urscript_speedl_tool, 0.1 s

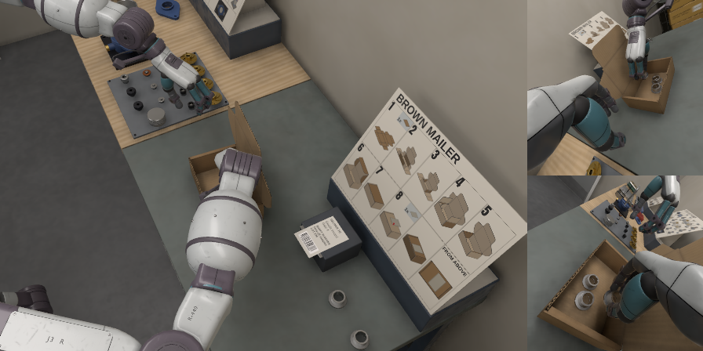R -74 1124 784, 19 98 7, -37 1 93, 25, tips 22 34 153, 30 80 154, 6 79 155. L -212 1045 1000, 12 99 -5, -92 13 38, 48, tips 21 -23 153, 30 -92 155, 6 -93 155. Base. Camera 1201, 0 81 59, 100 0 0

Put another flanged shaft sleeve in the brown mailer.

speedl(in_tool([0.018, -0.003, 0.117, 0.00, 0.00, 0.00]), a=5) # right
rq_move(234) # right
set_thumb([0.000, 0.000, 0.000]) # right
set_index([0.000, 0.000, 0.000]) # right
set_middle([0.000, 0.000, 0.000]) # right
speedl(in_tool([0.000, 0.000, 0.000, 0.00, 0.00, 0.00]), a=5) # left
rq_move(151) # left
set_thumb([0.000, 0.000, 0.000]) # left
set_index([0.000, 0.000, 0.000]) # left
set_middle([0.000, 0.000, 0.000]) # left
set_base([0.000, 0.000, 0.00])
